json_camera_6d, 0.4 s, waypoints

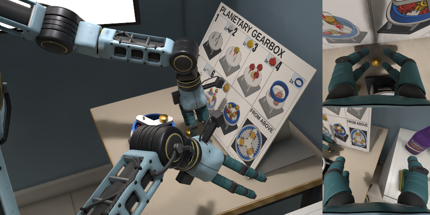R 129 114 841, 61 24 75, 63 43 -65, 112, tips 19 -74 127, 19 75 127, -19 74 127, -19 -74 127. L 96 46 1159, 18 77 61, 26 56 -79, 30, tips 19 23 131, 19 -23 131, -19 -23 131, -19 23 131. Base. Camera 763, -7 -80 -59
{"right": {"position": [0.129, 0.114, 0.841], "rotation": [0.478, -0.872, -0.110, 0.631, 0.427, -0.648], "gripper": 0.112, "thumb": [0.019, -0.074, 0.127], "index": [0.019, 0.075, 0.127], "middle": [-0.019, 0.074, 0.127], "ring": [-0.019, -0.074, 0.127]}, "left": {"position": [0.096, 0.046, 1.159], "rotation": [0.949, -0.299, 0.096, 0.257, 0.562, -0.786], "gripper": 0.030, "thumb": [0.019, 0.023, 0.131], "index": [0.019, -0.023, 0.131], "middle": [-0.019, -0.023, 0.131], "ring": [-0.019, 0.023, 0.131]}, "base": [0.000, 0.000, 0.000]}

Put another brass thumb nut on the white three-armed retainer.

{"right": {"position": [0.129, 0.114, 0.841], "rotation": [0.477, -0.872, -0.109, 0.631, 0.427, -0.648], "gripper": 0.112, "thumb": [0.019, -0.074, 0.127], "index": [0.019, 0.074, 0.128], "middle": [-0.019, 0.074, 0.128], "ring": [-0.019, -0.074, 0.127]}, "left": {"position": [0.097, 0.056, 1.166], "rotation": [0.949, -0.301, 0.094, 0.256, 0.563, -0.786], "gripper": 0.030, "thumb": [0.019, 0.023, 0.131], "index": [0.019, -0.023, 0.131], "middle": [-0.019, -0.023, 0.131], "ring": [-0.019, 0.023, 0.131]}, "base": [0.000, 0.000, 0.000]}
